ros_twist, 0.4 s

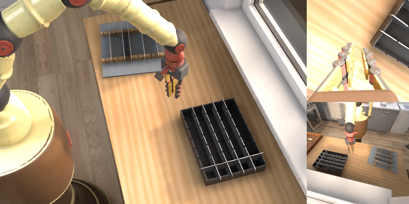R 640 0 124, 1 -1 -100, 45 -89 1, 16. Base. Camera 274 -799 1284, 19 55 -81, 93 -37 -3

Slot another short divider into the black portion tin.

twist: {linear: {x: -0.082, y: 0.266, z: -0.002}, angular: {x: 0.00, y: 0.00, z: 0.50}}
gripper: {position: 0.016}
cmd_vel: {linear: {x: 0.000, y: 0.000}, angular: {z: 0.000}}
